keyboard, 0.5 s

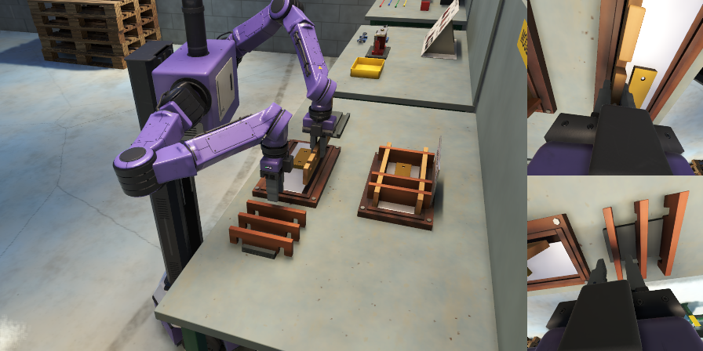R 12 661 934, 0 100 1, -34 1 -94, 36. L 153 682 1178, -1 100 1, -94 -1 35, 18. Base. Camera 765, -2 55 84, 100 3 0

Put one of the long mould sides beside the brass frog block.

L> a1 f5 s3 x18
